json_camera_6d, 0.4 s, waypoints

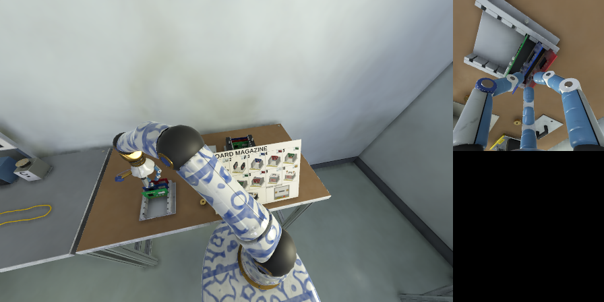R -347 139 723, 0 66 75, -21 -73 65, 19, tips 0 -17 147, 15 9 147, -15 9 147. Base. Camera 1595, 0 -66 -75
{"arm": {"position": [-0.347, 0.139, 0.723], "rotation": [-0.978, 0.154, -0.141, -0.208, -0.733, 0.648], "gripper": 0.019, "thumb": [0.000, -0.017, 0.147], "index": [0.015, 0.009, 0.147], "middle": [-0.015, 0.009, 0.147]}, "base": [0.000, 0.000, 0.000]}

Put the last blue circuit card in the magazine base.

{"arm": {"position": [-0.345, 0.158, 0.742], "rotation": [-0.978, 0.153, -0.142, -0.209, -0.733, 0.648], "gripper": 0.018, "thumb": [0.000, -0.017, 0.147], "index": [0.015, 0.009, 0.147], "middle": [-0.015, 0.010, 0.147]}, "base": [0.000, 0.000, 0.000]}
